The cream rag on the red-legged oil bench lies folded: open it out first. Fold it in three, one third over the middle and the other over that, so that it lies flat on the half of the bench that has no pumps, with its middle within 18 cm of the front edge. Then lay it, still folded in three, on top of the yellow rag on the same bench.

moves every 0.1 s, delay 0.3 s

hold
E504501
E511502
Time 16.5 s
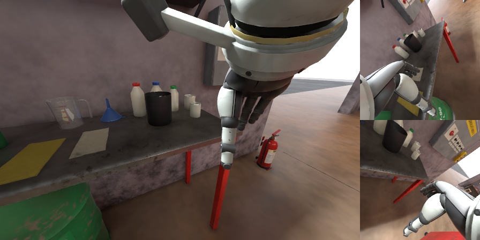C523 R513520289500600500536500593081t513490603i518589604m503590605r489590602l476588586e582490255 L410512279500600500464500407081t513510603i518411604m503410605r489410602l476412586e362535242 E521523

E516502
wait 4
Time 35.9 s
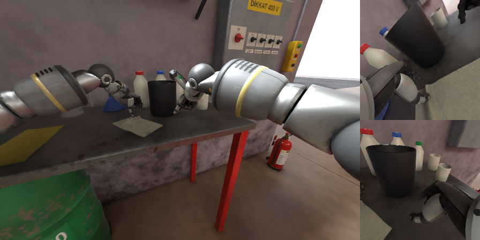C524 R493538370447582521537500593023t513515605i513563605m505536562r492533555l482532550e554516275 L447544379505599510460512409022t512485604i513437605m506463562r492467556l482467550e387525295 E524524

L501503502500493500500e502504502
L501507504500487500500
L501512504500489501500
L500513503500494501500
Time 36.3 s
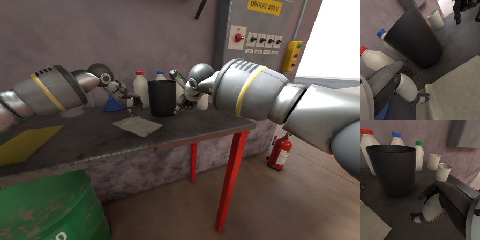C524 R494538370447582521537500593023t513515605i513563605m505536562r492533555l482532550e554516275 L447544379505599510459511410022t512485604i513437605m506463562r492467556l482467550e387525295 E524524

L500509501
hold
hold
hold
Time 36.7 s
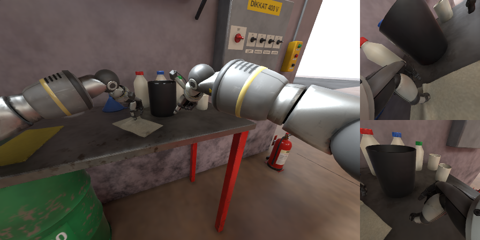C524 R494538370447582521537500593023t513515605i513563605m505536562r492533555l482532550e554517275 L447549381503599510471511405022t512485604i513437605m506463562r492467556l482467550e388527297 E524524

hold
L500501500
Lt500499500
L499501498501499499500t500495499i500505499m500500499r500500499
L499500497t500499500i500501500m499500500
L499500497t500497500i500504500
L500500498t500497501i500504501m500500501
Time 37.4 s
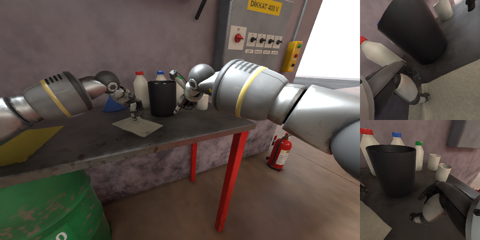C524 R494538370447582521537500593023t513515605i513563605m505536562r492533555l482532550e554517275 L447549381503599511472512405020t512483604i513438605m506463562r492467556l482467550e388527296 E524524

L499501497i500504500r500500501
L499500497t500496500i500505500
L499500497t500495500i500505500
L499501498i500505500
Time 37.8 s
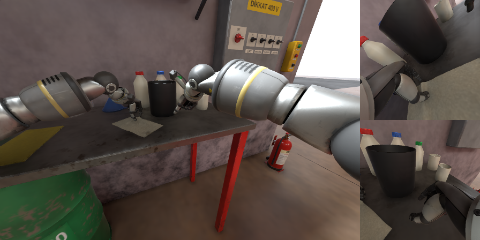C524 R494538370447582521537500593023t513515605i513563605m505536562r492533555l482532550e554517275 L447549380504599511472512405015t513480604i513442606m505464562r492467555l482467550e387527295 E524524

L499501497t500496500i500504500
L499501497t500496500i500505500
L499501497t500496500
L499502498t500496500i501506500
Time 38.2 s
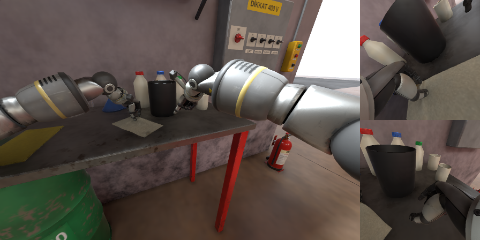C524 R494538370447582521537500593023t513515605i513563605m505536562r492533555l482532550e554517275 L446549379504599511472512405008t513475605i513447606m505464563r492467556l482467550e386527295 E524524

L499502498t500496500i501506500
L500502498t500496500i501507499
L500502499t500496500i501507498
Lt500496500i501507498
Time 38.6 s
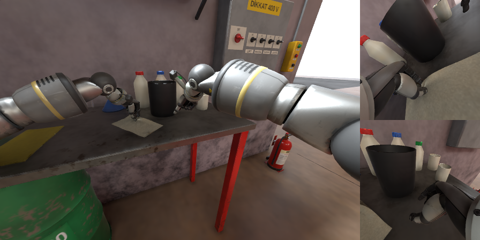C524 R494538370447582521537500593023t513515605i513563605m505536562r492533555l482532550e554517275 L446550377504599512472512405000t513470604i513453606m505463563r492467556l482467550e385527294 E524524

Lt500495500i501504499
Lt501496499i501505499
Lt501490497i502512496m500500498r500499498l500500499
Lt502484494i503518493m500500497r500500497l501500498
Lt502482493i503519492
Lm500500497r500500498l501500498
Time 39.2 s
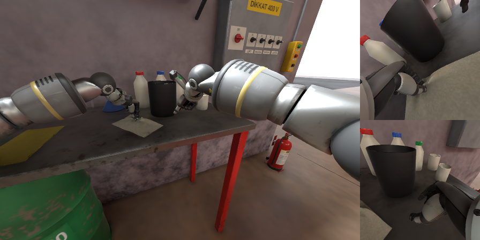C524 R494538370447582521537500593023t513515605i513563605m505536562r492533555l482532550e554517275 L446550377504599512472512405000t513467605i514455606m505463563r492467556l482467550e385527293 E524524

Lm500500497r500500498l500500498
Lr500500498l500500498
Lm500500497r500500498l500500498
Lr500500498
Lm500500497r500500498l500499498
Lr500500498
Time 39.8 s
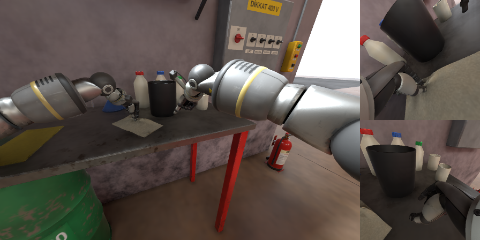C524 R494538370447582521537500593023t513515605i513563605m505536562r492533555l482532550e554517275 L446550377504599512472512405000t512467605i514456606m505463556r492467550l482467545e385527293 E524524

Lm500500498
Lm500499498r499499499l500499499
hold
Lr500499499l500499499
Lr500499499
hold
Lr500499499
hold
Lr500499499
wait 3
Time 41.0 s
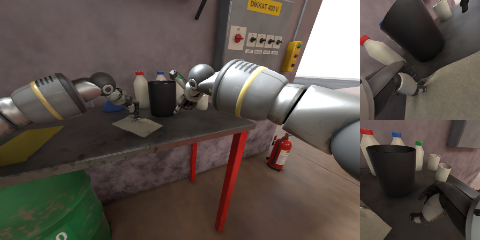C524 R494538370447582521537500593023t513515605i513563605m505536562r492533555l482532550e554517275 L446550377504599512472512405000t512467605i514456606m505462553r492464547l482465543e385527293 E524524

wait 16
R489501498501500500500t500499500i500502500 L499495499
R478502496502501499500 L499489499
R472501495503502499500 L498485498499503499500
R474501495503502499500t500499500 L498485498499506497500
R474502496503501499500 L497486498499508495500
R474502496503501499500 L496488498499510493500
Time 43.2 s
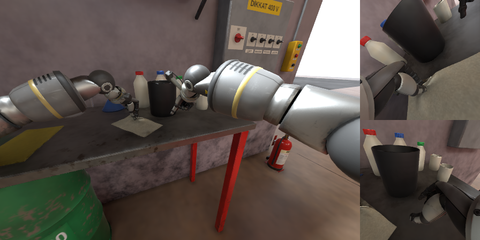C524 R489538369447582523538498593024t513514605i513565605m505536562r492533555l482532550e552516275 L445547376504599511472512405000t512467605i514456606m505462553r492464547l482465543e385527293 E524524

R473501495502502499500 L496488497498511493500
R475501495502502499500 L496489497498510493500
R485501497 L498493499499506496500
R495501499 L499498500500502498500
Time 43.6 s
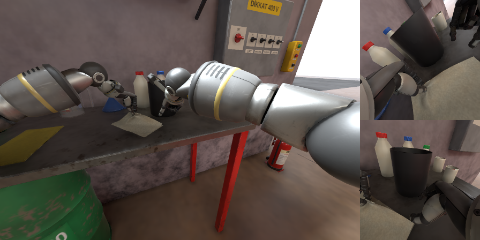C524 R478539368449582528540494592025t513513605i513565605m505536562r492533555l482532550e545515276 L445542375511599509462512408000t512467605i514456606m505462553r492464547l482465543e384526292 E524524

hold
L500500500
hold
L500500500
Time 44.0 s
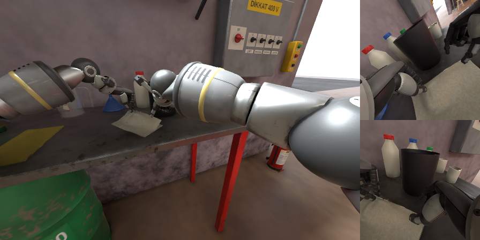C524 R471539366450582530541492591025t513513605i513565605m505536562r492533555l482532550e540515277 L444539375518598506454514412000t512467605i514456606m505462553r492464547l482465543e383526291 E524524

hold
hold
hold
hold
hold
